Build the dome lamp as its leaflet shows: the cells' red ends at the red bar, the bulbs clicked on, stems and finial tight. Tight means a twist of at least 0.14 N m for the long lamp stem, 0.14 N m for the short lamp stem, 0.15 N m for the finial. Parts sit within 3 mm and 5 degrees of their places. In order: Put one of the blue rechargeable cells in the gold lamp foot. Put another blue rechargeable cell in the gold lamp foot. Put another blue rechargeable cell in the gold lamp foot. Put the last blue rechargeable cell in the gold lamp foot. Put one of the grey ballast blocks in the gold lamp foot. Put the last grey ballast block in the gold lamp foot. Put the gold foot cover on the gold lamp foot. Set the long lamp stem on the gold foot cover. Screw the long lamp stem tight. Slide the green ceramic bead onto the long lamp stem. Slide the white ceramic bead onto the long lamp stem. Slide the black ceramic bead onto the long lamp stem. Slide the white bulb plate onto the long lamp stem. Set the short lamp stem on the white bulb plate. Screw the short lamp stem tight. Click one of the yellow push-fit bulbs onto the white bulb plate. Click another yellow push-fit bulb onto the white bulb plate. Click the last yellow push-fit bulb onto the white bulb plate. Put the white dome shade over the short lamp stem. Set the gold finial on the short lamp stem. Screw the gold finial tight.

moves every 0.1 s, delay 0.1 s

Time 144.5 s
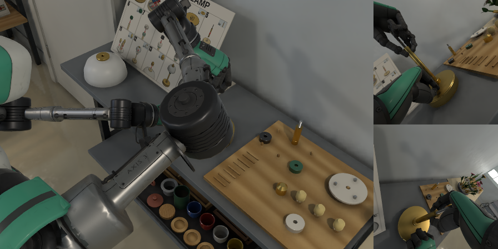C545 R520653436501600500598499480010t515534624i524560625m506558625r490543556l478542551e508606358 L510688431548586519421551467000t510448619i516444627m506456569r490458561l479460556e388680438

hold
R503500502
hold
hold
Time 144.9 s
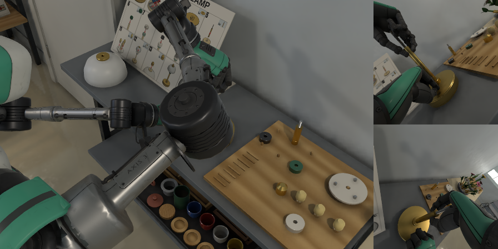C545 R520653436500600500598500480010t515534624i524560625m506558625r490543556l478542550e508606358 L510688431548586519421551467000t510448619i516444627m506456569r490458561l479460556e388680438

R503500502500498500500t502509498i498494498
R503500502500492500500t501503499i499498499m500499499
R504500502500474501500t500499500i500501500m500501500
R503501502499455501500m500502500e522499463
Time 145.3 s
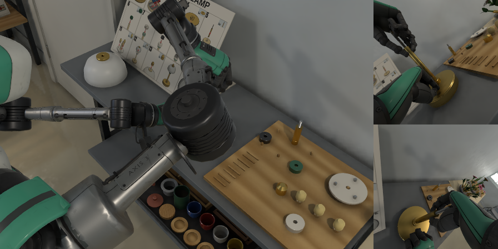C545 R520653436500600500600500499012t516532624i524560625m506558625r490543556l478542550e511605353 L510688431548586519421551467000t510448619i516444627m506456569r490458561l479460556e388680438

R503502501499445501500t499499499i501502500m500502500
R502503502499443501500i500503500m500502500e523511456
R502503502500444501500t500499500i500502500
R502503502500444501500m500501500e515518467
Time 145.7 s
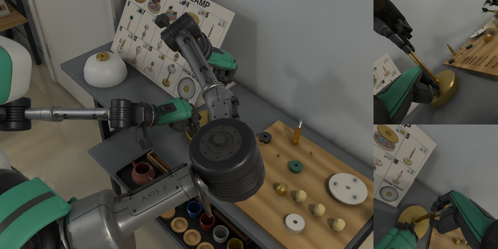C545 R520653436501600499568500573016t515531624i524563625m506560625r490543556l478542550e521609335 L510688431548586519421551467000t510448619i516444627m506456569r490458561l479460556e388680438

R502503502500446501500m500502500r500499502l500499501
R502503503500449502500
R503504503499451502500
R503503504499451501500l501500501
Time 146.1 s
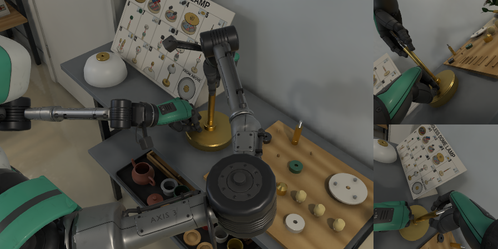C545 R521653436501600499506501600018t515530624i524563625m506562625r490542557l478541551e524615330 L510688431547586519421551467000t510448619i516444627m506456569r490458561l479460556e388679438

R502503504500450501500r500500502l501500501
R502503503499447502500l501499502
R502503503499448502500m500501500r500498503l501498503
R501503504499453501500r500498504l501498503
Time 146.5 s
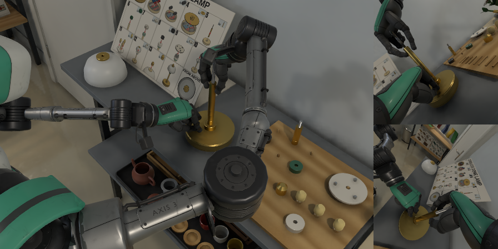C545 R521653436501600500435501576018t515530624i524563625m506562625r490542559l478540553e522623340 L510688431547586519421551467000t510448619i516444627m506456569r490458561l479460556e388680438

R501503503499459501500l500499505
R501502503499470501500r500499503
R501502502499485500500i499500500r500500502
Rr500500502
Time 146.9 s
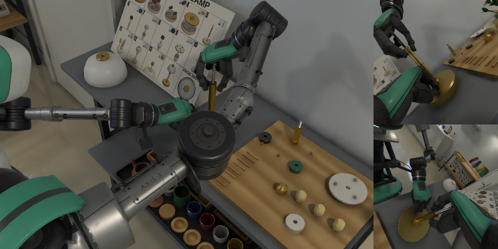C545 R521653437500600501406499533018t515530624i524563625m506563625r490540563l478539558e512623359 L510688431548586519421551467000t510448619i516444627m506456569r490458561l479460556e388680438

Rr500500502l501500501
Rr500500502
hold
hold
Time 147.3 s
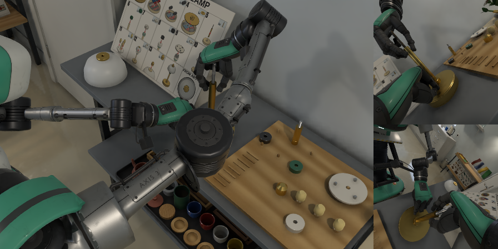C545 R521653436500600500405500532018t515530624i523563625m506563625r490540566l479539559e511622361 L510688431548586519421551467000t510448619i516444627m506456569r490458561l479460556e388679438

hold
hold
hold
R502503502
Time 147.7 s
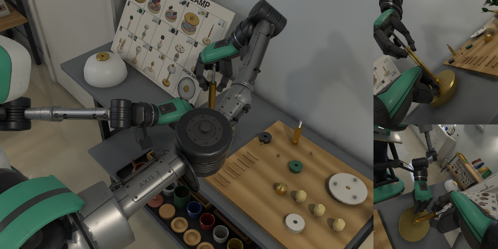C545 R521653436500600500405500532018t515530624i523563625m506563625r490540566l479539559e510622361 L510688431548586519421551467000t510448619i516444627m506456569r490458561l479460556e388679438

hold
hold
hold
Rt500504500i500496500m500496500
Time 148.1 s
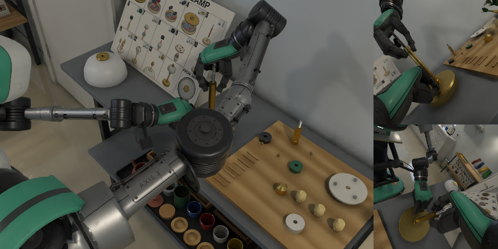C545 R520653436500600500405500532018t515530624i523563625m506563625r490540566l479539559e511622361 L510688431548586519421551467000t510448619i516444627m506456569r490458561l479460556e388679438

R503502503500502500500
R503502503500507500500t500504500i500495500m500496500e507498490
R503502502500514500500t499499500i501500500m500496500
R503502501500529500500m500496501
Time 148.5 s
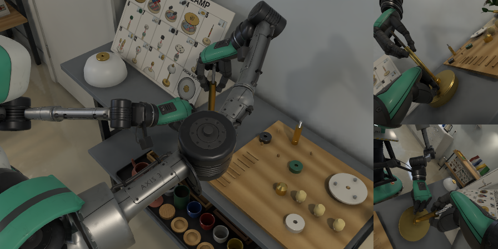C545 R521653437501600500409501542013t515532625i524561626m506560625r490540566l479539559e514622356 L510688431548586519421551467000t510448619i516444627m506456569r490458561l479460556e388679438

R503503501500543500500t500506498i499497499m500498499e527503449
R503503501501550501500t501513496i498493498m499496497r500500497l500501498
R502502500501553501500t502517495i498491497m499494496l501500497
R502501501501553500500r500500497e508484462
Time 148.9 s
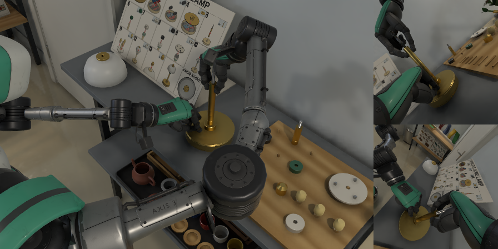C545 R521653436501600499450501586011t514534624i524560625m506559625r490540564l479539558e522623341 L510688431548586519421551467000t510448619i516443627m506456569r490458561l479460556e388679438

R502501502501552500500t503514496i499491497m500493497r500500497l501500497
R501501501501551500500r500500497
R501501502501550500500l500500498
R501501502501551499500r500500497l500500498
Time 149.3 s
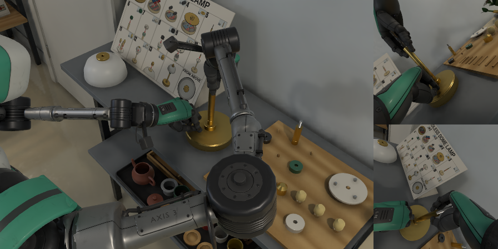C545 R520653436500600500534500594009t514536624i525560625m506559625r490540560l479539555e523614330 L510688431547586519421551467000t510448619i516444627m506456569r490458561l479460556e387679438

R501501502500553499500e488479524
R502501503500555499500
R502501503500555499500r500501498l500501498e480484540
R502501503500555499500
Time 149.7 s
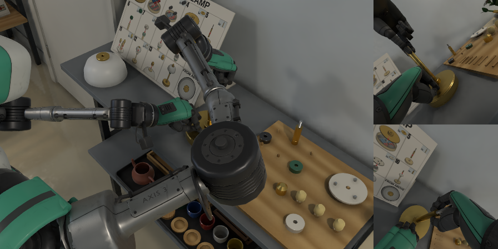C545 R520653436499600501587500550009t514536624i525560625m506559625r491540558l479539553e519608338 L510688431548586519421551467000t510448619i516443627m506456569r490458561l479460556e388680438

R503501503499556499500
R502500503499545499500i497491497m500495498r499501499l500501499e475499539
R502500502499523499500
R503500501499507500500
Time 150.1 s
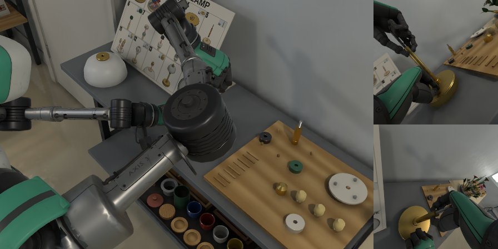C545 R520654436500600500598500482009t514535624i524560625m506558625r490541557l479541551e509606356 L510688431548586519421551467000t510448619i516443627m506456569r490458561l479460556e388680438

Rt504509498i498493498m500497499r500502499l500501500
Rt504511496i499492497m500497498
R503501502500499500500t502506498i499495498m500498499r500501500
R503501502500497500500t499501500i500499500m500499500r500499500l500499500
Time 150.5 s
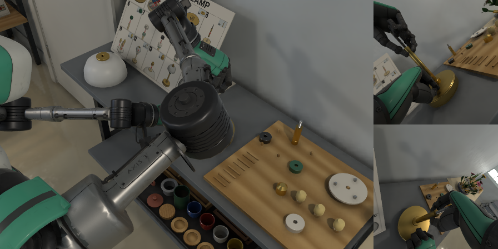C545 R520653436500600500598500481010t515534624i524560625m506558625r490543556l478542551e508606357 L510688431548586519421551467000t510448619i516443627m506456569r490458561l479460556e388680438

R503501502499486500500t499500500i500501500m500501500
R503501502499465500500t499499500i500502500m500502500r500499500
R503502501499449501500t499499500i500502500m500503500e525501457
R502502501499444501500t499499499i500503500m500503500
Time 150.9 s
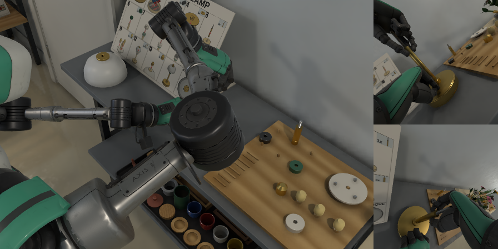C545 R520653436501600500596500527014t514532625i524562626m506560625r490541556l478541551e515606347 L510688431548586519421551467000t510448619i516443627m506456569r490458561l479460556e388680438

R502503501500444501500t500499499i500502500e521511457
R502504502500443501500
R502502502500444501500m500501500r500499502l501500501
R503502502500448502500r500500503l501499502
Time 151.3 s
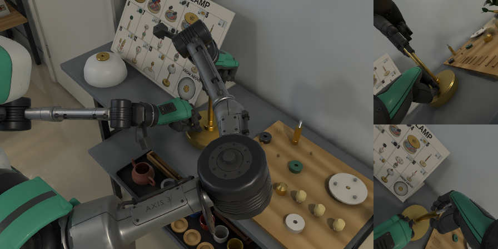C545 R520653436501600499553500585017t514531624i524564626m506562625r490541556l478541551e521610334 L510688431548586519421551467000t510448619i516443627m506456569r490458561l479460556e388680438

R503502503500450502500r500499502
R503502504500451501500r500500502
R503502504500451501500t500500501l500500501
R502503504499449501500l500500501
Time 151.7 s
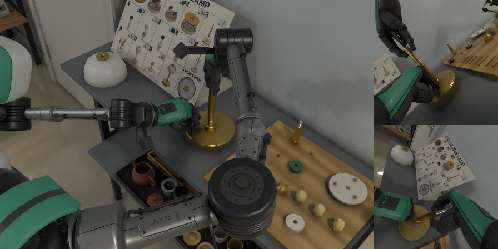C545 R521653436501600500481501598018t514531624i524564626m506563625r490541559l479540553e524619331 L510688431547586519421551467000t510448619i516443627m506456569r490458561l479460556e388680438

R503503504499446501500t501500501r500500502l500500503
R502502504499450501500i500499500r500498503l500500503
R501502503499457501500m500501500r500498503l500500503
R502502503499462501500r500499503l500500503e470492547
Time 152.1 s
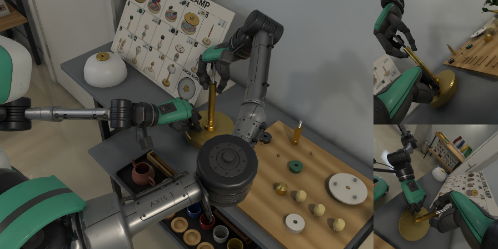C545 R521653436501600500415500552018t515531625i524563626m506563625r490539562l478540556e517624352 L510688431548586519421551467000t510448619i516443627m506456569r490458561l479460556e388680438

R502502503499475501500
hold
R503502501499498499500r500501501l501500501
Rr500501501
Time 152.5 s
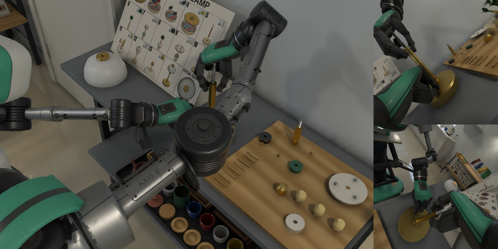C545 R521653437500600501405500532018t515531625i524563626m506564625r490539564l478540559e511622361 L510688431548586519421551467000t510448619i516443627m506456569r490458561l479460556e388680438

Rr500501501
Rt500503500i500498500m500499500r500500501
R502502503499501500500t500506500i500494500m500496500
R502502502500502500500
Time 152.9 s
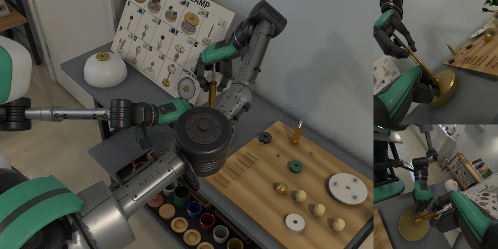C545 R521653437501600500405501532015t515533625i524561626m506563625r490540565l479540559e510622361 L510688431548586519421551467000t510448619i516443627m506456569r490458561l479460556e388680438

R502502502500506501500t500501499m500495500
R502502502500512501500i499500499m500495500
R503503502500525500500t501509497i499495498m500498499
R503503501500540500500t502516496i498493498m500497498r500501498l500500498e527502451
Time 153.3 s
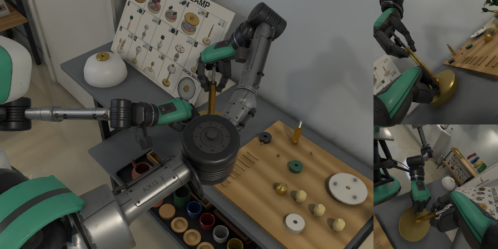C545 R521653437501600500414501551012t514533624i524560625m506558626r490540566l479540559e516623353 L510688431548586519421551467000t510448619i516443627m506456569r490458561l479460556e388680438

R502502500500550500500t503520494i498490497m500496497r500500497
R502502501501553500500m500494497l500500497
R501503501501553500500t504516495i498489497r500500497e509487460
R501503501501552500500r500500497l501501498
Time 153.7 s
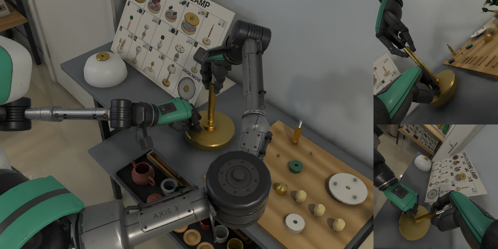C545 R521653436501600499474501597009t513536624i525560626m507560625r491540562l479540556e524620333 L510688431547586519421551467000t510448619i516443627m506456569r490458561l479460556e387679438

R501503502501550500500t505516495m499493497l501501498
R501503502501550500500i497489496r500500497l500501498
R501502502500551500500e494481510
R501502502500553500500t506516495r499501497l500500498e489479522
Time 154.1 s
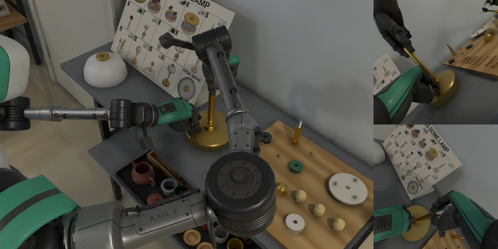C545 R520653436500600500539500592009t512536624i525559626m506559625r491540560l479541554e523614330 L510688431547586519421551467000t510448619i516443627m506456569r490458561l479460556e387679438

R501502503500554499500
R502502503499555499500t506516495l500501498e480483540
R502502503499556499500
R502502503499556499500t506516495r500501499
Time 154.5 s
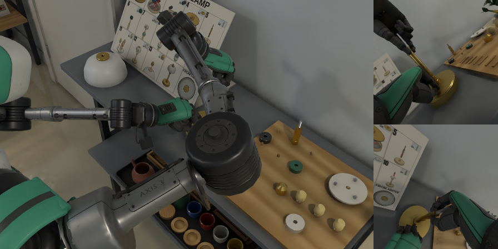C545 R520653436500600501597500525009t513536624i524560626m506558625r490541557l478542552e515606347 L510688431548586519421551467000t510447619i516443627m506456569r490458561l479460556e388680438

R502502503499548499500e474499542
R502501502499527499500
R502501502499509500500r500502499l500500499
Rt506513496i498490496m500496498
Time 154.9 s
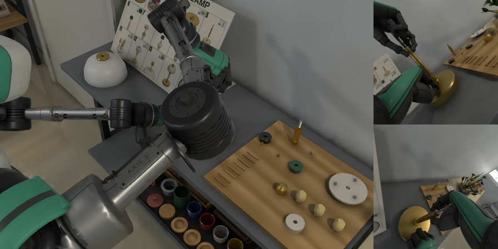C545 R520653436500600501598500480009t513535625i524559626m506558625r490542556l478542551e508606357 L510688431548586519421551467000t510448619i516443627m506456569r490458561l479460556e388680438

Rt506512497i498491497m500497499
R502502502499500500500
Rt505511497i498491497
R503502502499498500500t502505499i499496499m500499499
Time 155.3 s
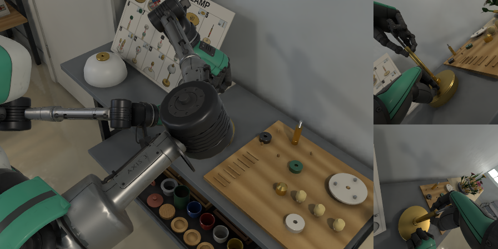C545 R520653436500600500598500480009t514535625i525560626m506559625r490543556l478542551e508606358 L510688431548586519421551467000t510448619i516443627m506456569r490458561l479460556e388680438

R503502502499495500500t499500500i500500499m500500499
R503502502500480500500t500499500i500501500m500501500
R503502502500459501500t500498500i500502500m500502500
R503502501499447501500t500498499i500502500m500503500e525503457
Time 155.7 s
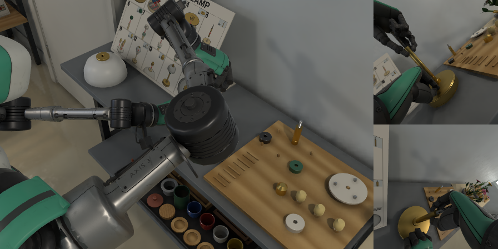C545 R520653436501600500600499503012t514533625i525561626m506560625r490543556l478542551e510605354 L510688431548586519421551467000t510448619i516443627m506456569r490458561l479460556e388680438

R503502501499444501500t500497499i500504500m500504500
R502503502499444501500m500503500e520513458
R502503502500444501500t500497500i499502500m500501500r500499502l500499501
R503502502500446501500t500499500i499499499r500497503l501497503
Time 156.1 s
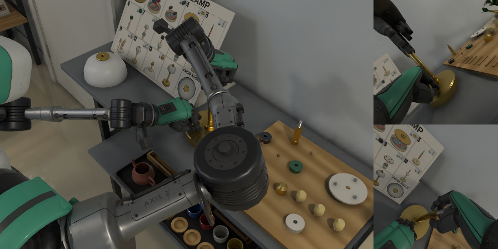C545 R520653436501600499557500582019t514530624i525565626m506563625r490543556l478542551e522611333 L510688431548586519421551467000t510448619i516443627m506456569r490458561l479460556e388680438

R504502502500448501500t501500500r500498506l500499504e508518485
R503502503500450502500m501500501r500499504l501499503e504515497
R503501504500451502500r500500503l500500502
R503502504500451501500r500500502l501499505e499525521
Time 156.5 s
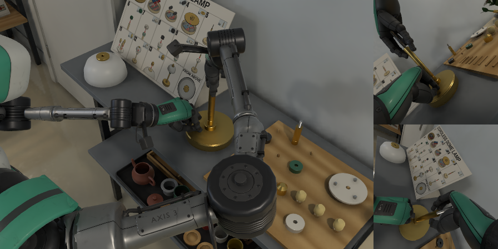C545 R521653436501600500484501599019t515530624i524564625m506563625r490541561l478540555e524618331 L510688431547586519421551467000t510448619i516443627m506456569r490458561l479460556e387679438

R503503503499448501500r500500502
R503503503499447502500r500500502
R502502504499452502500r500500502
R501502504499458501500r500500502
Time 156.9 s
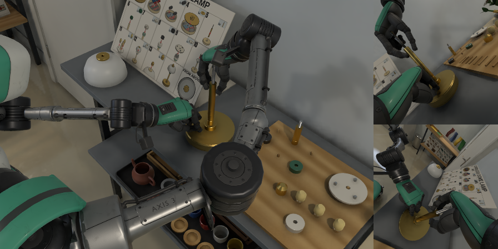C545 R521653436500600500421500561019t515530624i524564625m507563626r490541564l479539559e518624349 L510688431547586519421551467000t510448619i516443627m506456569r490458561l479460556e387679438

R501502503499465500500r500500502
R501501502499480500500
R502501502
hold
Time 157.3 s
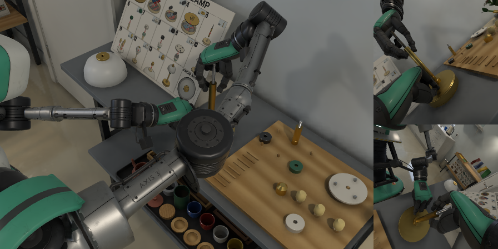C545 R521653437500600500405500532019t515530624i524564625m507563626r490540566l479539559e510623361 L510688431548586519421551467000t510448619i516443627m506456569r490458561l479460556e388679438

hold
hold
Rm500499500
Rt500505500i500496500m500494500
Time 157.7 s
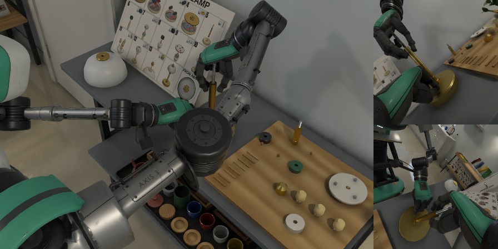C545 R521653437500600500405500532019t515530624i524564625m507563626r490540566l479539559e510622361 L510688431548586519421551467000t510448619i516443627m506456569r490458561l479460556e387679438

R503502502500501500500
R503502502500503500500i500496500m500494499e505498494
R503502502500506500500t500501500i500499500m500498499e508498490
R503503502500511500500t501513496i499494498m499492496r500500499l500500499
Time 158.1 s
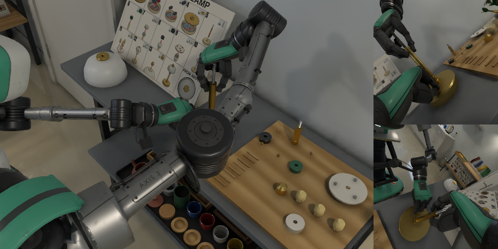C545 R521653437501600500407501537013t515533625i524561625m507559626r490541566l479539559e512622359 L510688431548586519421551467000t510447619i516443627m506456569r490458561l479460556e388679438

R503502502500517501500t503525490i497488496m499487494r500500497l500500497
R502502501500524501500t504534483i497483493m499483491l501500497
R502502502500530500500t505532484r500500497
R502502501500533500500t505532484m498483491r500500497l501501497e516498463
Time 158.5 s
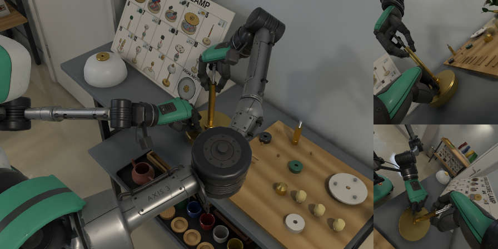C545 R521653437501600500425501566009t515535624i525559625m509559625r490540563l479539557e519624347 L510688431548586519421551467000t510448619i516443627m506456569r490458561l479460556e388679438

R501502500500533501500m496482491
R501502500500533501500i495485494r500500497
R501502502500530500500r500500497l500500498
R501502502500519500500
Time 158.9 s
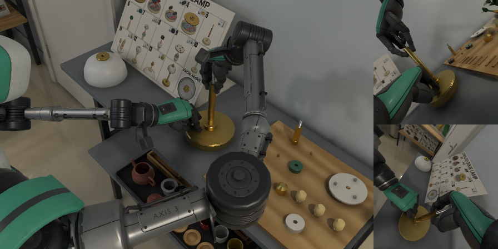C545 R521653436500600500460500592008t513536623i525559625m506558625r490540560l479540554e523622337 L510688431547586519421551467000t509448619i516443627m506456569r490458561l479460556e387679438

hold
Rt508531485i497483493r499501498l500501498
hold
R501502502500503500500
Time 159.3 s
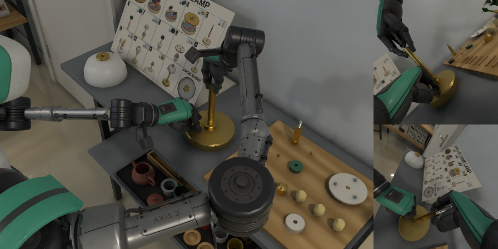C545 R521653436500600500470500595008t513536623i525559625m506558625r490541557l479540552e524621333 L510688431547586519421551467000t509448619i516443627m506456569r490458561l479460556e388679438

R501502502499521500500e500488490
R500502501499541500500r500502499l500501500
R500502501500549500500
R500502502500547500500
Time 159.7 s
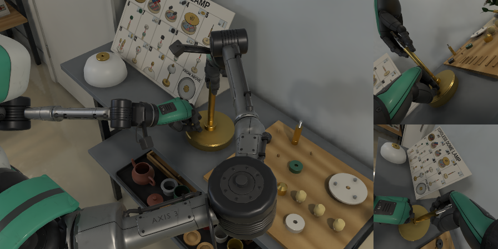C545 R521653436500600500510500599007t514536623i526559625m506557625r490542556l478541551e524617330 L510688431547586519421551467000t510448619i516443627m506456569r490458561l479460556e387679438

R500502502500530500500
R501502503500511500500
Rt509531485i494483493
hold
